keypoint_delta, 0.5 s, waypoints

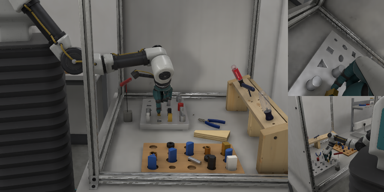R 57 485 1276, 1 100 -1, 5 0 100, 2, tips 15 34 124, 16 57 125, 7 45 62, -10 43 56, -22 42 51. Base. Camera 1315, 0 32 95, 100 1 0

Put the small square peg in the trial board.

R500502500499499493500499508t500495500i499505500m500499503r500500501l500499502 B500500500
